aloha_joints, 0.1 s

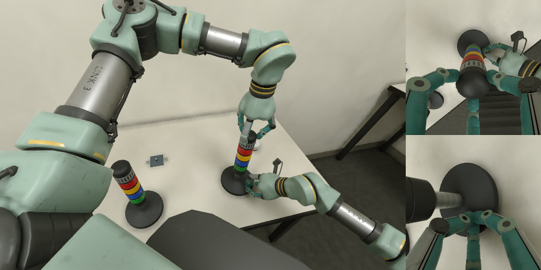R joints 52 28 -78 101 -137 57 -19, 478 38 774, 20 62 -76, -23 -72 -65, 0, tips 0 -5 147, 6 3 146, -4 3 146. L joints 112 23 -109 98 -99 93 -24, 493 87 1017, 0 0 -100, 42 -91 0, 42, tips 0 29 146, 26 -15 146, -25 -15 146. Torso joints 356. Base. Head 28 45. Camera 96 37 1393, 62 33 -71, 47 -88 0
[1.962, 0.400, -1.906, 1.705, -1.723, 1.629, -0.416, 0.30, 0.000, 0.029, 0.146, 0.026, -0.015, 0.146, -0.025, -0.015, 0.146, 0.904, 0.481, -1.362, 1.755, -2.389, 0.990, -0.332, 0.00, 0.000, -0.005, 0.147, 0.006, 0.003, 0.146, -0.004, 0.003, 0.146, 0.356, 0.000, 0.000, 0.000, 0.489, 0.787]

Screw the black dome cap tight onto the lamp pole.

[1.969, 0.399, -1.915, 1.702, -1.713, 1.622, -0.654, 0.19, 0.000, 0.011, 0.140, 0.005, -0.003, 0.136, -0.002, -0.003, 0.136, 0.899, 0.477, -1.367, 1.740, -2.389, 0.987, -0.336, 0.35, 0.000, 0.027, 0.121, -0.030, -0.017, 0.108, 0.033, -0.019, 0.107, 0.356, 0.000, 0.000, 0.000, 0.488, 0.787]
